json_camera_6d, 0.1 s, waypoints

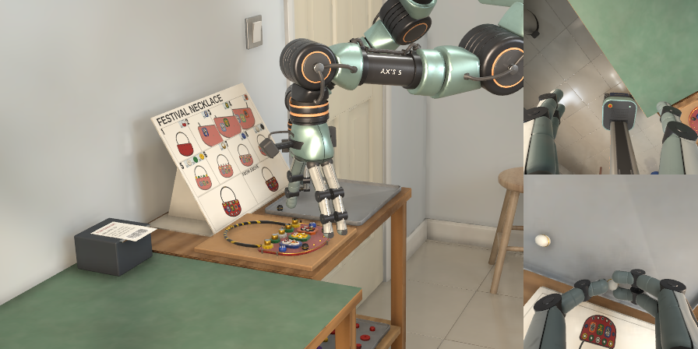R 101 39 2197, 5 96 29, -2 29 -96, 5, tips 0 -12 130, 12 10 131, -12 10 130. L 79 59 1362, 5 96 29, -41 -25 88, 126, tips 0 75 145, 12 -74 147, -12 -74 147. Base. Camera 699, -4 -96 -29
{"right": {"position": [0.101, 0.039, 2.197], "rotation": [0.999, -0.038, -0.035, -0.023, 0.290, -0.957], "gripper": 0.005, "thumb": [0.000, -0.012, 0.130], "index": [0.012, 0.010, 0.131], "middle": [-0.012, 0.010, 0.130]}, "left": {"position": [0.079, 0.059, 1.362], "rotation": [-0.911, 0.158, -0.380, -0.410, -0.247, 0.878], "gripper": 0.126, "thumb": [0.000, 0.075, 0.145], "index": [0.012, -0.074, 0.147], "middle": [-0.012, -0.074, 0.147]}, "base": [0.000, 0.000, 0.000]}

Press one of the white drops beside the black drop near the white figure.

{"right": {"position": [0.100, 0.030, 2.193], "rotation": [0.999, -0.038, -0.036, -0.024, 0.283, -0.959], "gripper": 0.001, "thumb": [0.000, -0.010, 0.129], "index": [0.012, 0.008, 0.130], "middle": [-0.012, 0.008, 0.130]}, "left": {"position": [0.079, 0.059, 1.362], "rotation": [-0.911, 0.157, -0.381, -0.410, -0.248, 0.878], "gripper": 0.126, "thumb": [0.000, 0.075, 0.145], "index": [0.012, -0.074, 0.147], "middle": [-0.012, -0.074, 0.147]}, "base": [0.000, 0.000, 0.000]}
